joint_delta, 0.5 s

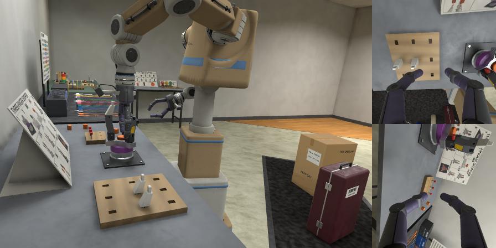R joints -37 18 -55 123 45 -9 -27, 240 -116 162, 88 22 -43, 35 33 88, 25, tips 0 -21 146, 0 21 146. L joints 104 47 -126 104 -63 3 -113, 366 354 195, 0 0 -100, 21 -98 0, 45, tips 0 31 146, 0 -31 146. Torso joints 664. Base. Camera 351 1136 422, -22 -94 -24, -97 21 8

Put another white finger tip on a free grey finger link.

R501500502498499500502501t500500500i500500500 L325623516433600406322500t500500500i500499500 T501
